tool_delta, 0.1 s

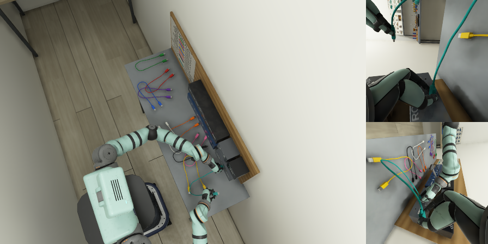R 196 1519 156, 68 73 12, -17 0 99, 4, tips 13 28 104, 13 52 105, 6 38 52. L 252 1604 322, 63 74 23, -43 9 90, 5, tips 17 -28 104, 13 -53 105, 6 -38 53. Base. Camera 2576, 2 94 35, 100 -2 0

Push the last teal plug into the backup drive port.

R478543482488504489496t502515496i502486496m500500500 L497500486500500500499t498498499i501502499m499501505 B500500500
